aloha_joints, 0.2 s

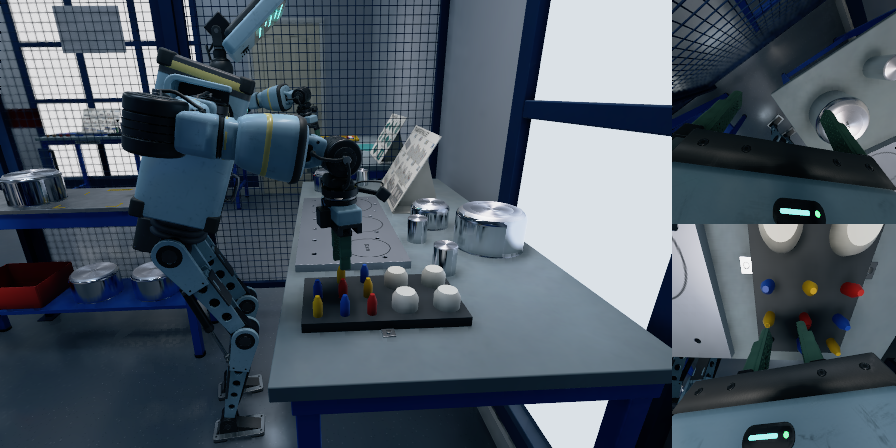R joints 96 103 -88 107 90 -77 -1, 308 -590 87, 1 0 -100, 9 -100 0, 35. L joints 131 84 -105 116 -94 91 -114, 410 465 188, 14 10 -99, 57 -82 0, 110. Torso joints 460. Base. Camera 153 -1239 406, 20 92 -34, 97 -22 -1
[2.289, 1.470, -1.824, 2.027, -1.644, 1.591, -1.993, 1.00, 1.680, 1.791, -1.541, 1.862, 1.565, -1.348, -0.015, 0.32, 0.460, 0.000, 0.000, 0.000]

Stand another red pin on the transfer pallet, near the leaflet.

[2.288, 1.469, -1.825, 2.026, -1.645, 1.591, -1.994, 1.00, 1.637, 1.780, -1.589, 1.754, 1.575, -1.259, -0.115, 0.32, 0.460, 0.000, 0.000, 0.000]
